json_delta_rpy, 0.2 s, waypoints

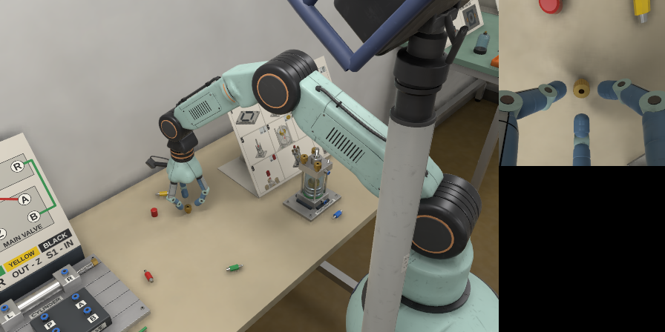R 586 200 46, 0 0 -100, 22 -97 0, 38, tips 0 -27 147, 23 14 146, -23 13 147. Base. Camera -307 653 916, 64 -47 -61, -60 -80 0

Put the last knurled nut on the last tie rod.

{"arm": {"position": {"x": -0.3, "y": -0.4, "z": -10.9}, "rotation": {"roll": 0.0, "pitch": 0.0, "yaw": 4.0}, "grip": 0.26, "thumb": {"thumb_x": 0.0, "thumb_y": 0.1, "thumb_z": 0.2}, "index": {"index_x": -0.7, "index_y": -0.3, "index_z": 0.7}, "middle": {"middle_x": -0.1, "middle_y": 0.0, "middle_z": -0.1}}, "base": {"forward": -0.1, "left": 0.0, "turn_left": 0.0}}
